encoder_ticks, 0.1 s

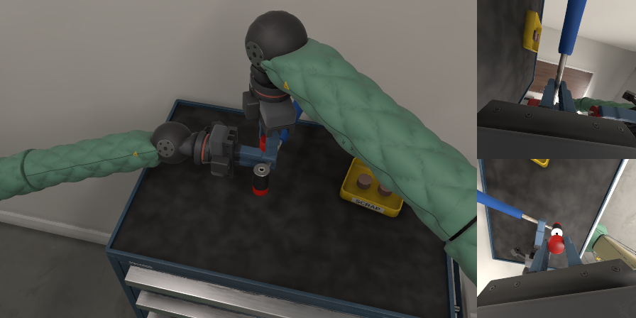R joints 103 54 -87 114 -77 99 -63, 687 -243 228, 0 0 -100, -82 -57 0, 29. L joints 55 22 -63 105 -87 21 60, 730 -239 124, 14 -99 0, 1 0 100, 10. Torso joints 684. Camera 177 -386 817, 59 23 -77, 36 -93 0
3224,2659,1058,3349,1167,3175,1332,29,2673,2295,1331,3245,1054,2290,2728,10,684

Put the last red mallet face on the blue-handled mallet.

3222,2654,1060,3355,1170,3173,1344,0,2672,2295,1333,3245,1056,2291,2718,0,684
